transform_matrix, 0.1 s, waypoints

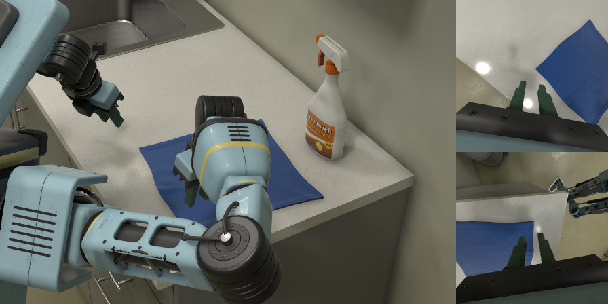R 292 -407 111, 9 22 -97, -81 58 6, 25. L 469 -164 120, 42 -16 -89, -30 -95 3, 25. Camera -677 -712 1007, 76 19 -61, 26 -97 1
right matrix: -0.579 -0.810 0.089 0.292 -0.782 0.583 0.219 -0.407 -0.229 0.058 -0.972 0.111; gripper: 0.025
left matrix: 0.858 -0.299 0.418 0.469 -0.254 -0.954 -0.160 -0.164 0.446 0.031 -0.894 0.120; gripper: 0.025

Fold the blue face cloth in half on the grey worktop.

right matrix: -0.338 -0.938 0.072 0.296 -0.895 0.345 0.282 -0.410 -0.290 0.031 -0.957 0.082; gripper: 0.024
left matrix: 0.816 -0.341 0.467 0.479 -0.283 -0.940 -0.192 -0.187 0.504 0.025 -0.863 0.083; gripper: 0.024
